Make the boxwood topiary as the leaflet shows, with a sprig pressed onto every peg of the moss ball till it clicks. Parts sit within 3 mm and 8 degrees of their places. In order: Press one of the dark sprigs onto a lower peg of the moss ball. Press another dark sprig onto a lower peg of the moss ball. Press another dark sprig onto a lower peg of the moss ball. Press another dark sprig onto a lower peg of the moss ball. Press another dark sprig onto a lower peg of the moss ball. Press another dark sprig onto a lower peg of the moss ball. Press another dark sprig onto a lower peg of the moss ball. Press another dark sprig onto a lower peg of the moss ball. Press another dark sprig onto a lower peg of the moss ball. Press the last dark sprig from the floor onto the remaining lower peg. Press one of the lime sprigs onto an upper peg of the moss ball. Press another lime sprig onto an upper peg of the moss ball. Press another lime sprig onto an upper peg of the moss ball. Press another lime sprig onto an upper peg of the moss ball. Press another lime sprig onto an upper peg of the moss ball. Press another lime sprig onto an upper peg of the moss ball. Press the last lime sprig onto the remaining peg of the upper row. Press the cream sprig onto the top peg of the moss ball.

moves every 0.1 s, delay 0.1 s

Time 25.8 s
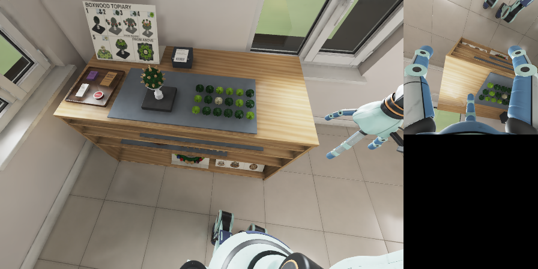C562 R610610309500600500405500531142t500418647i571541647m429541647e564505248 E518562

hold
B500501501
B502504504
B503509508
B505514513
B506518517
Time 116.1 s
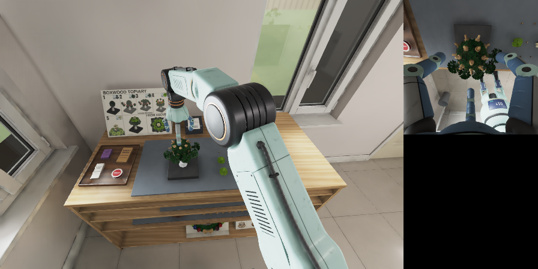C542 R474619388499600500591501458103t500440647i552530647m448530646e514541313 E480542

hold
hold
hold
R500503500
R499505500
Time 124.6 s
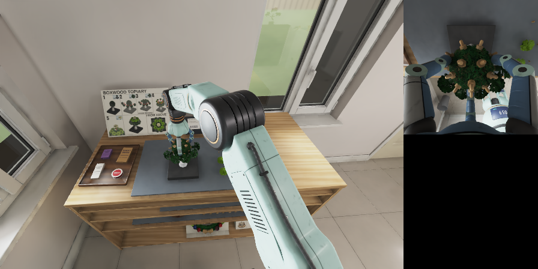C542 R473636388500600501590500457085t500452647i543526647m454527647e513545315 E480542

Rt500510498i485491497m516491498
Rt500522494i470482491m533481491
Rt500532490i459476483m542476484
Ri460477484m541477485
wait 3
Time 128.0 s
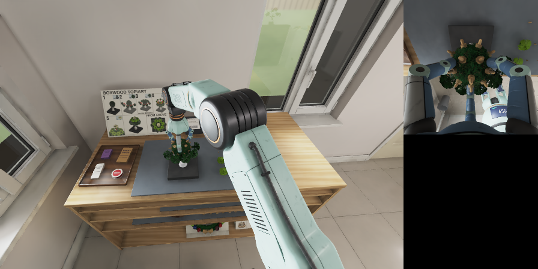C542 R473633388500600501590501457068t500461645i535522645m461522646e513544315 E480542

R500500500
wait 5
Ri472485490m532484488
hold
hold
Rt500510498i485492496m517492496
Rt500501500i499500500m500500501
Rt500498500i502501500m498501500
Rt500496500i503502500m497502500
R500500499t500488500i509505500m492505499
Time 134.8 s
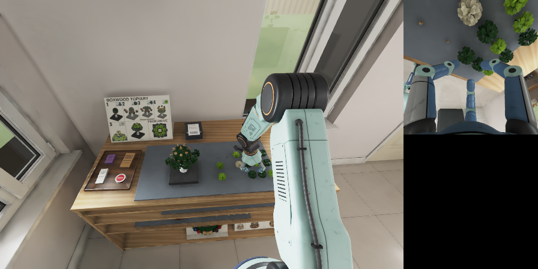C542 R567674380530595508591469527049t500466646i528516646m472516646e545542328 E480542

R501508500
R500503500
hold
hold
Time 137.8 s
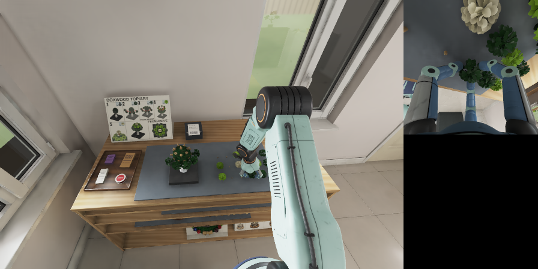C542 R567685381529595510591469528034t500476646i522513646m478513646e546549333 E480542

R500492501
R500484501
R499476500
R497467499
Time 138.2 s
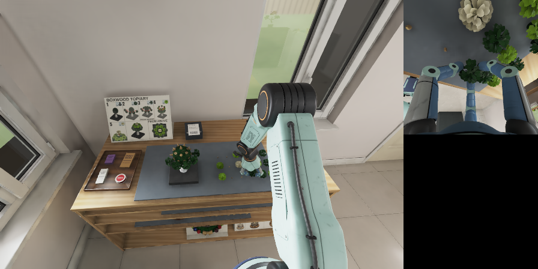C542 R567680381529595510591469528033t500476646i522513646m478513646e546544330 E480542

R493462499
R486462499
R479466499
R470473498
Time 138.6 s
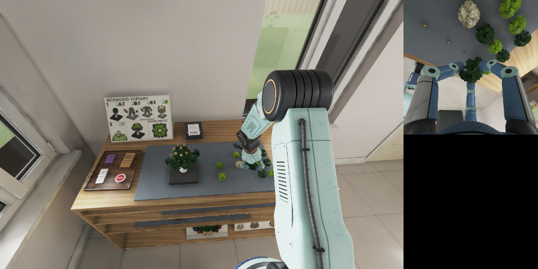C542 R563664381529595510591469528033t500476646i522513646m478513646e543534321 E480542

R465481497
R466488498
R471494498
R479497498
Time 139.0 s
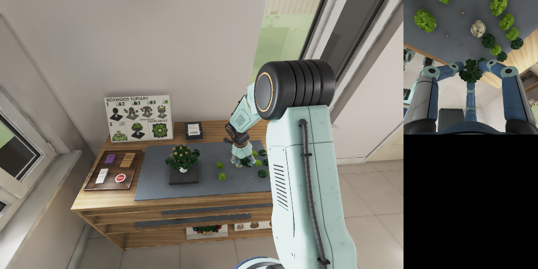C542 R549657380529595510591469528033t500476646i522513646m478513646e536531318 E480542

R485499499
R491500500
R497500500
hold
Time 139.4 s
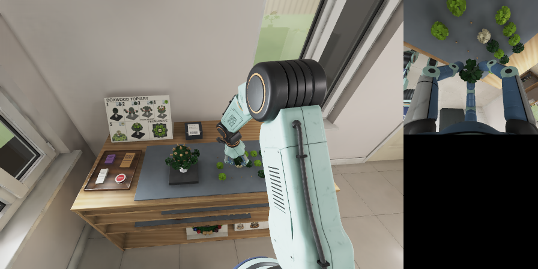C542 R543656379529595510591469528033t500476646i522513646m478513646e534531317 E480542

hold
B501500499
B506497495
B514493490
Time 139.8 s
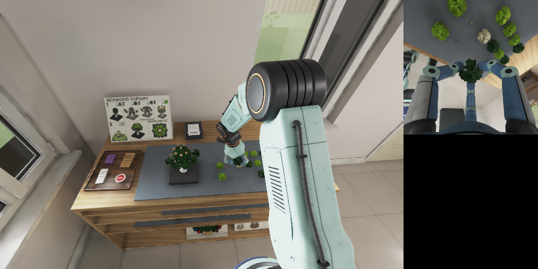C542 R543656379529595510591469528033t500476646i522513646m478513646e534531318 E480542

B516492489
B510495494
hold
B500500500
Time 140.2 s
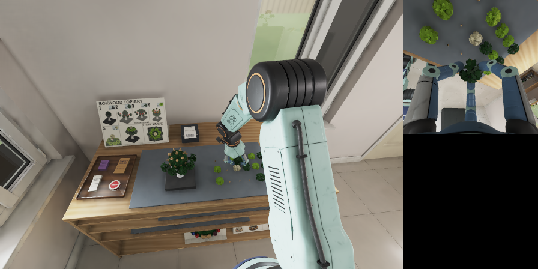C542 R543657379529595509591470528033t500476646i522513646m478513646e534531316 E480542

B501499498
B503499497
B504498497
B505498497
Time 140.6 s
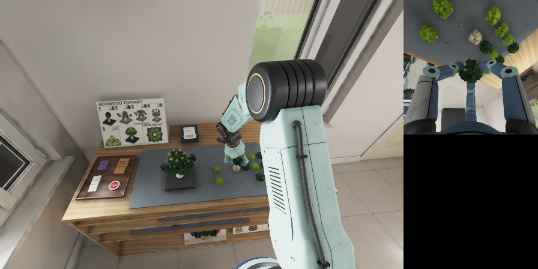C542 R543656379529595510591469528033t500476646i522513646m478513646e534531317 E480542

B505497497
B506497496
B506497495
B507497495
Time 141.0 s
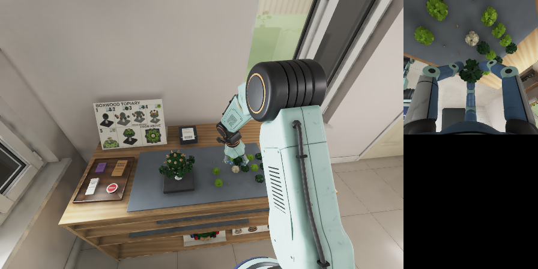C542 R543656379529595510591469528033t500476646i522513646m478513646e534531318 E480542

B508496495
B508496494
B508496494
B509495494
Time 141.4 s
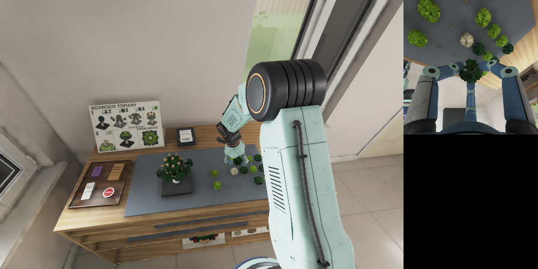C542 R543656379529595510591469528033t500476646i522513646m478513646e534531317 E480542

B510495494
B510495493
B510495493
B509495493
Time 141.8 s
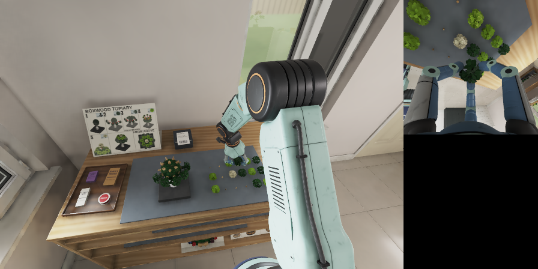C542 R543656379529595510591469528033t500476646i522513646m478513646e534531318 E480542

B509496493
B509496493
B510495493
B509495494
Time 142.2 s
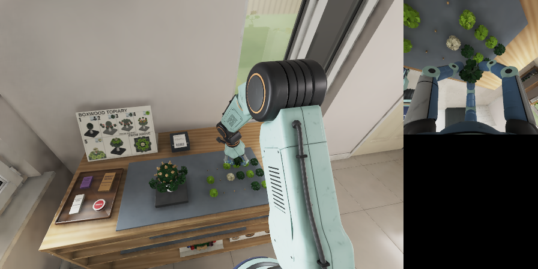C542 R543656379529595510591469528033t500476646i522513646m478513646e534531318 E480542

B509495494
B509496494
B508496494
B507496494
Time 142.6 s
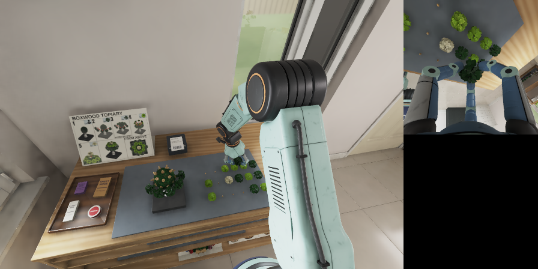C542 R543656379529595510591469528033t500476646i522513646m478513646e534531318 E480542

B507497495
B507497496
B506497496
B505497496
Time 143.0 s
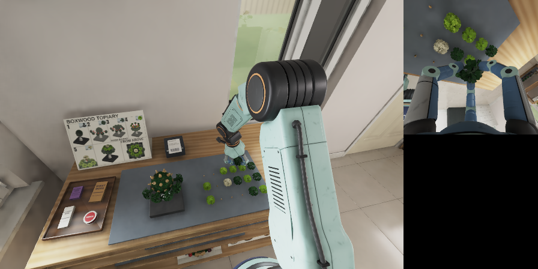C542 R543656379529595510591469528033t500476646i522513646m478513646e534531317 E480542

B504498497
B503499498
B503499498
hold
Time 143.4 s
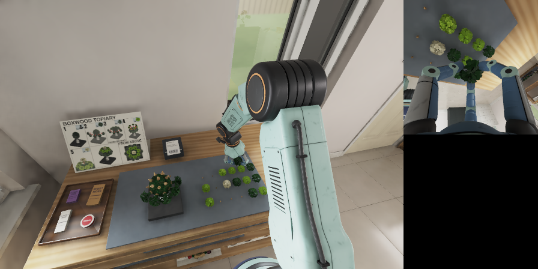C542 R543656379529595510591469528033t500476646i522513646m478513646e534531317 E480542

hold
hold
hold
hold
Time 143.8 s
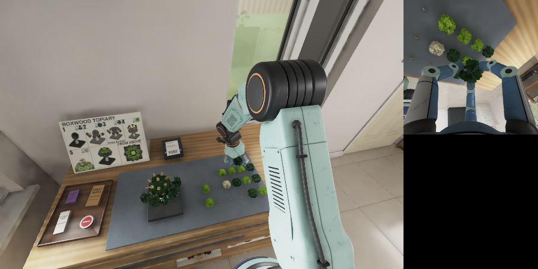C542 R543656379529595510591469528033t500476646i522513646m478513646e534531317 E480542

hold
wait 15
R500494500
R500488500
R500481500t500515494i480490491m521490490
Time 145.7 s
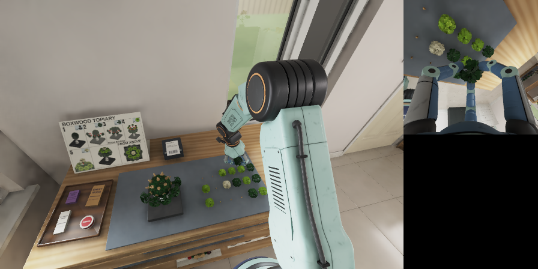C542 R543654379529595510591469528033t500476646i522513646m478513646e534529316 E480542

R500476500
R500469500
R499464500
R499461500
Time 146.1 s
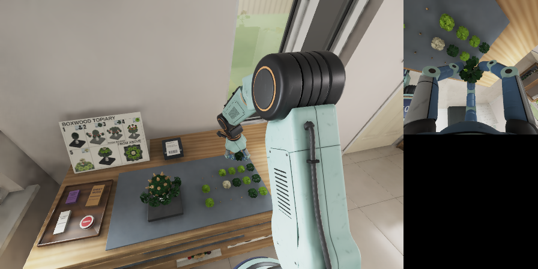C542 R543643379529595510591469528033t500477646i522513646m479513646e535523309 E480542

R500462500
R501468500
R501473500
R500480500
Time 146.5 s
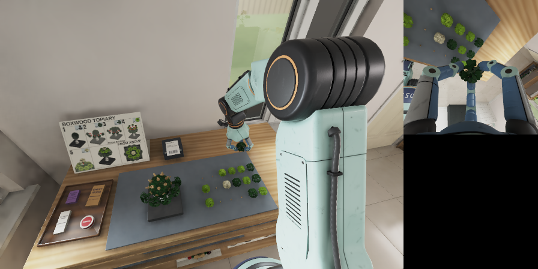C542 R543627379529595510591469528033t500477646i522513646m479514646e537518301 E480542

R500486500
R500493501
R500498501
hold
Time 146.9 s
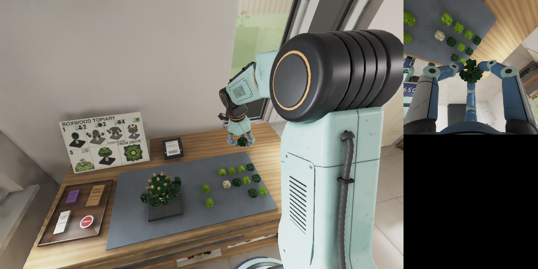C542 R543622379529595510591469528033t500477646i522513646m479514646e537517300 E480542

Rm520488490
hold
B500501500
B500504500
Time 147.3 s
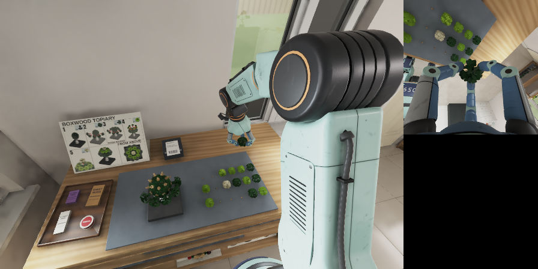C542 R543622379529595510591469528033t500476646i521513646m478513646e537517300 E480542

B501507500
B501509500
B502512500
B502514500
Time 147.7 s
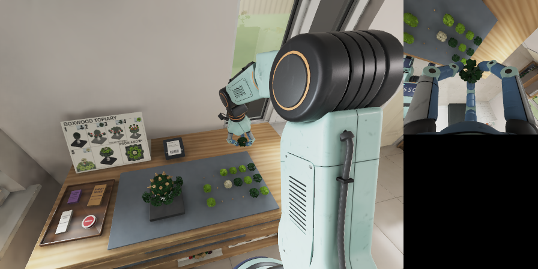C542 R543622379529595510591469528033t500476646i521513646m478513646e536517300 E480542

B502517500
B502519500
B503522500
B503524500
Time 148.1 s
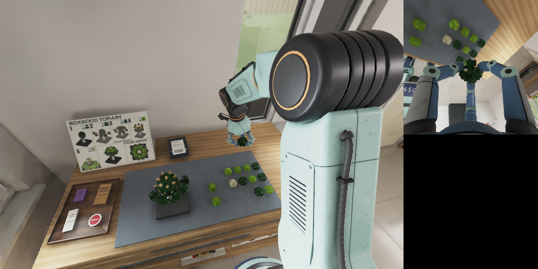C542 R543622379529595510591469528033t500476646i521513646m478513646e535517300 E480542

B503526500
B503528501
B504530501
B504531500
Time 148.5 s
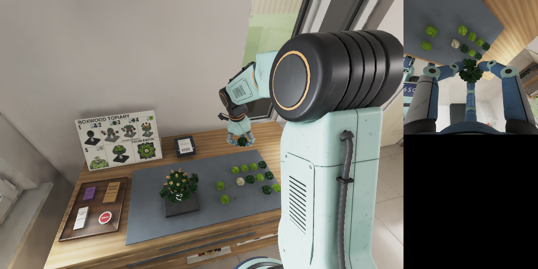C542 R543622379529595510591469528033t500476646i521513646m478513646e535518299 E480542

B504533500
B504534500
B504536500
B504537500
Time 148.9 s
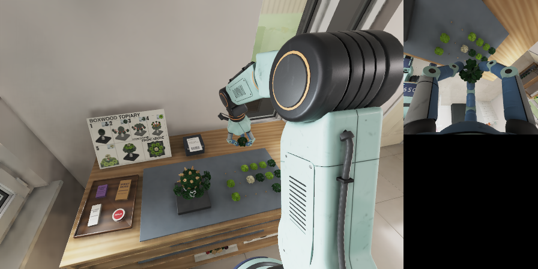C542 R543622379529595510591469528033t500476646i521513646m478513646e535517299 E480542

B505539500
B505539500
B505539501
B505539501
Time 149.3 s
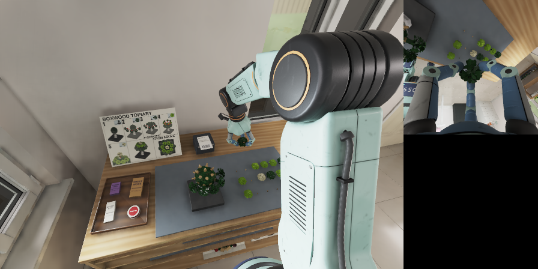C542 R543622379529595510591469528033t500476646i521513646m478513646e535517299 E480542

B505539500
B504540500
B504540500
B505540500
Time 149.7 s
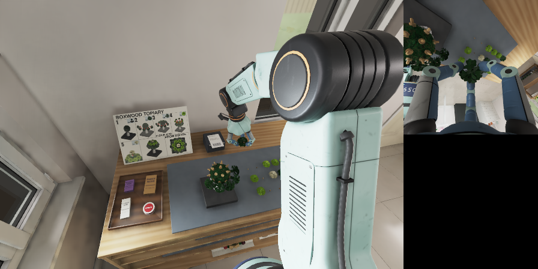C542 R543622379529595510591469528033t500476646i521513646m478513646e535517299 E480542

B505539500
B505538500
B504537500
B504537501
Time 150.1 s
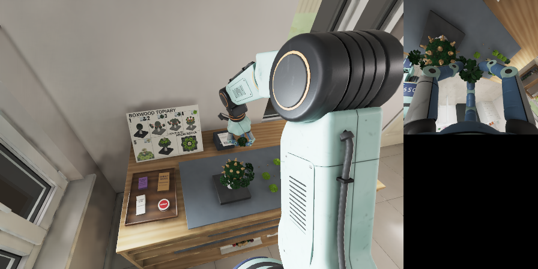C542 R543622379529595510591469528033t500476646i521513646m478513646e535517299 E480542

B504536501
B505535500
Ri480490490m521490489 B504532500
B504530500
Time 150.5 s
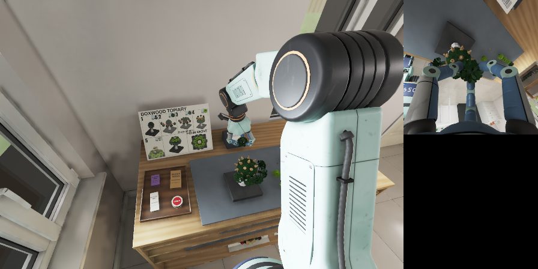C542 R543622379529595510591469528033t500476646i521513646m478513646e535517299 E480542

B503528500
B503527500
B503526500
B503524500
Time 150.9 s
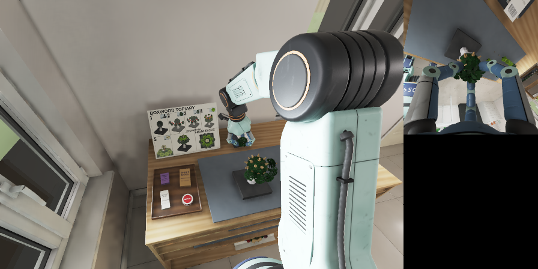C542 R543622379529595510591469528033t500477646i521513646m479513646e535517300 E480542

B503521500
B502518500
B502516500
B501513501
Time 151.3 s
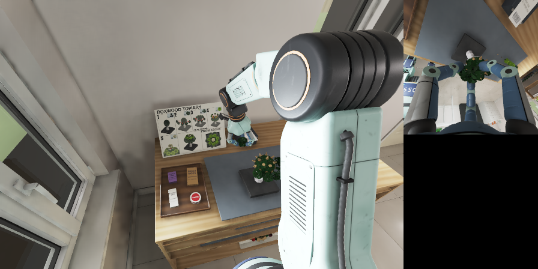C542 R543622379529595510591469528033t500477646i521513646m479513646e536517300 E480542

B501511501
B501508500
B501505500
hold
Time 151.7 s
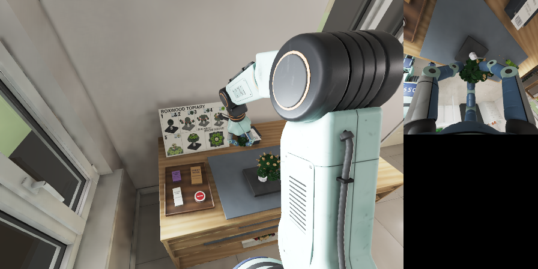C542 R543622379529595510591469528033t500477646i521513646m479513646e537517300 E480542

hold
hold
R498500499501501502500
R495501498502502504500
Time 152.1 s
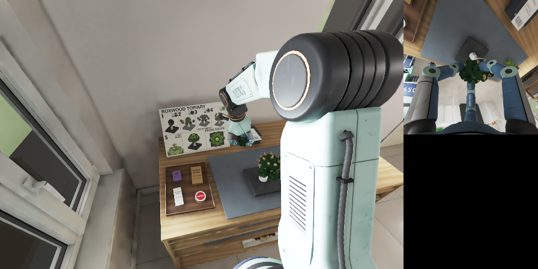C542 R543622379529595510591470528033t500477646i521513646m479513646e537517299 E480542

R495501497504504506500
R497502497505505509500
R498503497507506511500
R499504497508508512500
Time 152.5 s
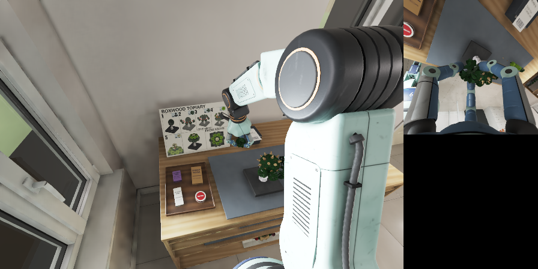C542 R541623378519597514596478520033t500477646i521513646m479513646e539515296 E480542

R500504496509509513500
R500504496509510513500
R501504497509511512500
R501505497510511511500
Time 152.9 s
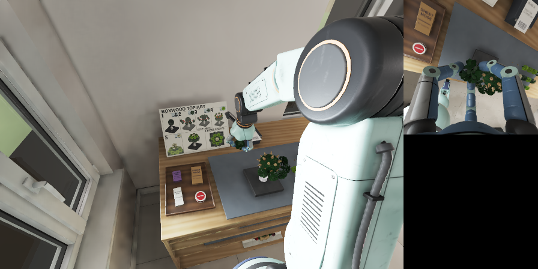C542 R540625377504597526600495504033t500477646i521513646m479513646e542512291 E480542

R500505496510511510500
R501505496510512509500
R501506496510512508500
R501507496511513507500m520489490
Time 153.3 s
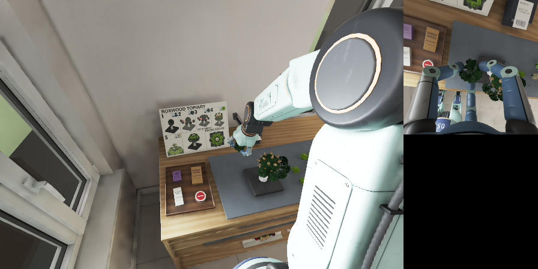C542 R540627376496592540599510487033t500477646i521513646m479513646e543511287 E480542

R501507496511514505500
R500507496511514504500
R499508496511514502500
R501509496510514500500
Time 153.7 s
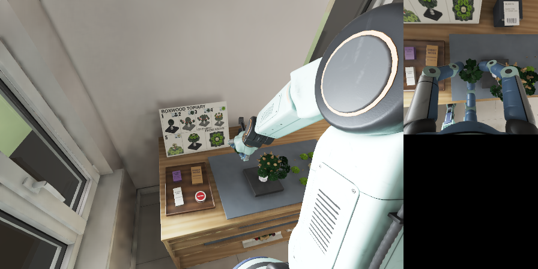C542 R541630375499583555593521469033t500477646i521513646m479513646e542510285 E480542

R502509495510514497500
R502509496509514495500
R502510496509514493500
R502511496508513491500
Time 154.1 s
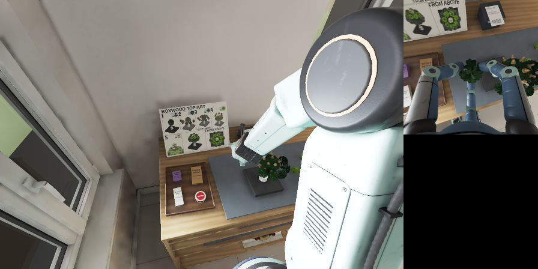C542 R542634373516574565586522454033t500477646i521513646m479513646e538512290 E480542

R501511496507513489500
R501510497506512488500
R501509498505511486500
R501509498505511486500
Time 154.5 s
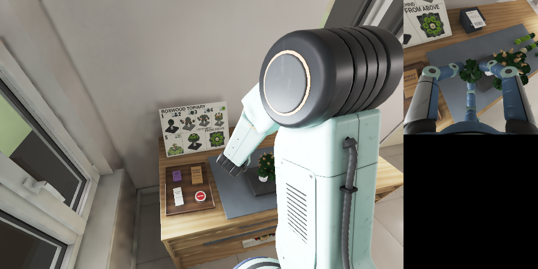C542 R544638371539563567579514440033t500477646i521513646m479513646e528519300 E480542

R501510497504511486500
R502510498504511486500
R502509499504512485500
R502509499504512486500
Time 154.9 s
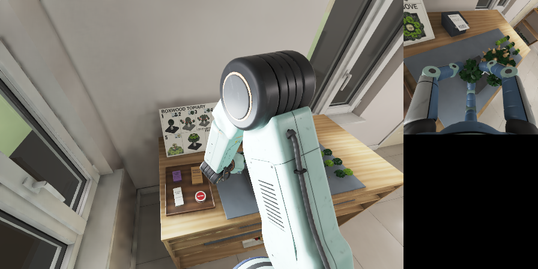C542 R545641370562548562570503428033t500477646i521513646m479513646e517530310 E480542

R502509499504512486500
R503509499504512487500
R503509499504512487500
R503509499504513488500
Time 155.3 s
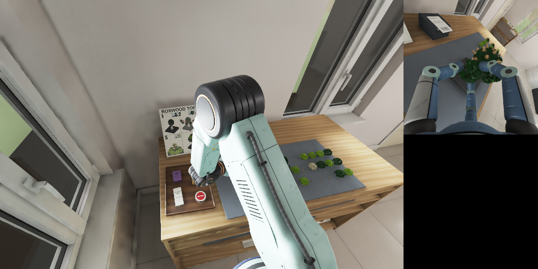C542 R547644370580531551555494417033t500477646i521514646m479513646e508543319 E480542

R502509500504514489500
R503509500504514490500
R504509501505515491500
R504509501505515492500
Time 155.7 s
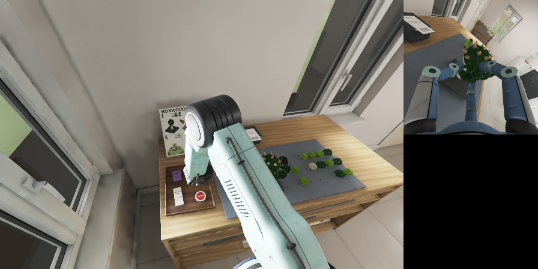C542 R548648369593514534535492407033t500477646i521514646m479513646e504558327 E480542

R505509501505516493500
R506509500504516493500
R506509501504513494500i481488490m520488490
R506509501504511496500
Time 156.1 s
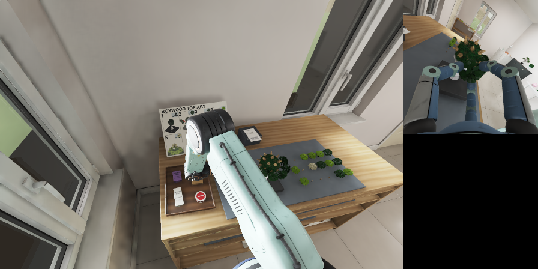C542 R551651368599502512512496401033t500477646i521514646m479513646e505571333 E480542

R508508501503508498500
R509506502501505499500
R506504501
hold
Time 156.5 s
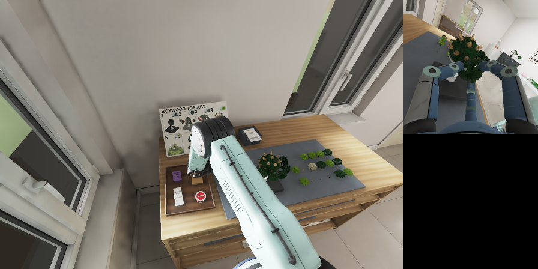C542 R554654369600499501501500400033t500477646i521513646m479513646e507576336 E480542

hold
hold
hold
R502499501
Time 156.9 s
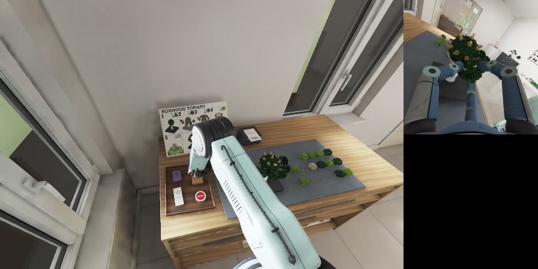C542 R554654369600499501501500400033t500477646i521513646m479513646e507576336 E480542

R504499502500501499500
R505500502
R505500501
R504500501
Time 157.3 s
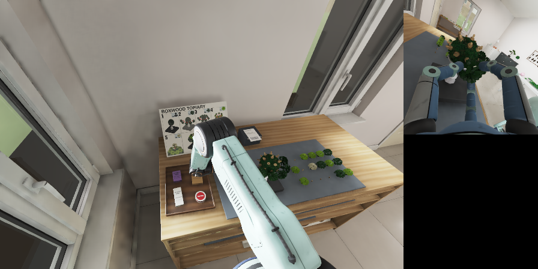C542 R556654369600498500500499400033t500477646i521513646m479513646e508576337 E480542

R504500501
R505500501
R505500501
R504500501
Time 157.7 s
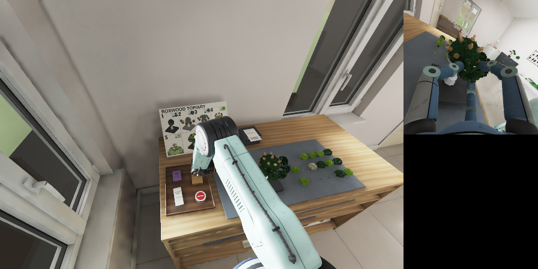C542 R558654370600498500500500400033t500477646i521513646m479513646e510576337 E480542

hold
R502500500
R502500500
R502500500
